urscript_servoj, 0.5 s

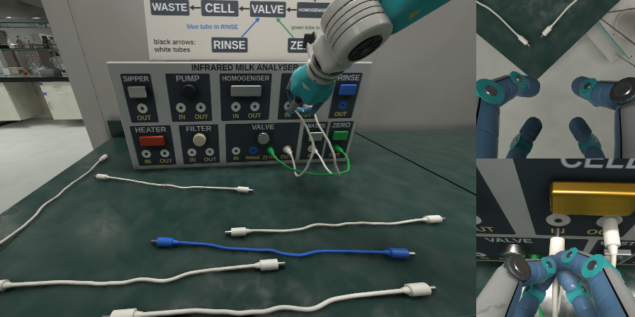R joints 103 47 -114 98 -138 46 58, 635 -181 183, 77 3 -64, -43 -72 -55, 0, tips 0 -2 121, 6 0 123, 0 10 122, -9 0 122. L joints 94 87 -61 126 -62 99 -26, 330 299 336, 0 0 -100, 0 -100 0, 40, tips 0 27 123, 27 0 123, 0 -27 123, -27 0 123. Torso joints 434. Base. Head -5 26. Camera 169 -7 278, 90 -7 -44, -8 -100 0
servoj([1.8048, 0.8184, -1.9952, 1.7018, -2.4137, 0.8019, 1.0158]) # right
rq_move(255) # right
set_thumb([0.000, -0.002, 0.121]) # right
set_index([0.006, 0.000, 0.123]) # right
set_middle([0.000, 0.010, 0.122]) # right
set_ring([-0.009, 0.000, 0.122]) # right
servoj([1.6361, 1.5149, -1.0695, 2.1972, -1.0780, 1.7241, -0.4608]) # left
rq_move(174) # left
set_thumb([0.000, 0.027, 0.123]) # left
set_index([0.027, 0.000, 0.123]) # left
set_middle([0.000, -0.027, 0.123]) # left
set_ring([-0.027, 0.000, 0.123]) # left
set_torso([0.434])
set_base([0.000, 0.000, 0.0000])
set_head([-0.0790, 0.4515])

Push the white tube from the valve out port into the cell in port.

servoj([1.7980, 0.8200, -1.9938, 1.6794, -2.4268, 0.7679, 0.9934]) # right
set_thumb([0.000, 0.017, 0.106]) # right
set_index([-0.025, 0.000, 0.097]) # right
set_middle([0.000, -0.018, 0.100]) # right
set_ring([0.018, 0.000, 0.099]) # right
rq_move(173) # left
set_head([-0.0811, 0.4502])
